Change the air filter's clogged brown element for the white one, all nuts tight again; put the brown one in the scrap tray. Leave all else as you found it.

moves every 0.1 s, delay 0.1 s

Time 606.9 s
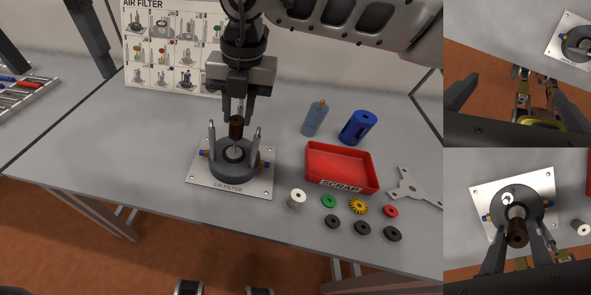C551 R508567324500600500597500477032e576520299 L449531307500600500600500491110e395478259 E505550

R500495500e500494499
R499495500
R499495500
R500494501
R500494500
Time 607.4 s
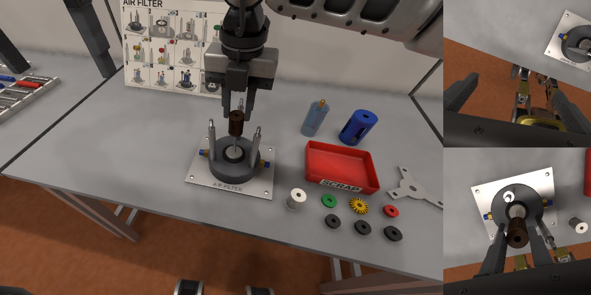C551 R508564324500600500597500477032e575518299 L449531307500600500600500491110e395478259 E505550

R500494500
R500494499
R501494499
R501495500
R500496501
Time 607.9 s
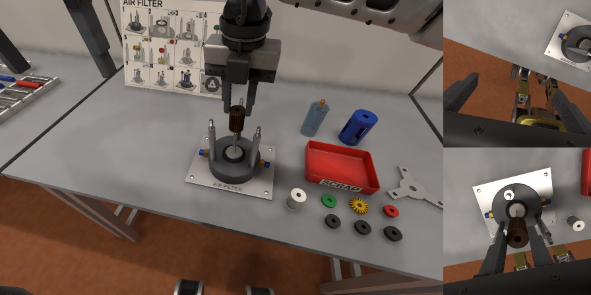C551 R508561323500600500597500477032e575516298 L449531307500600500600500491110e395478259 E505550

hold
hold
hold
R501496500
R501491499
R500486499
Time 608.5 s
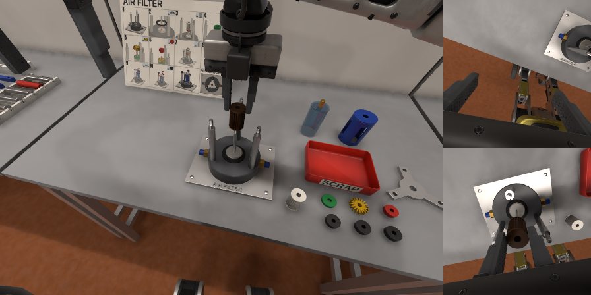C551 R509559324500600500597500477032e575515298 L449531307500600500600500491110e395478259 E505550

R499482500
R498478500
R500475500e497481496
R513477499e510478491
R528481499
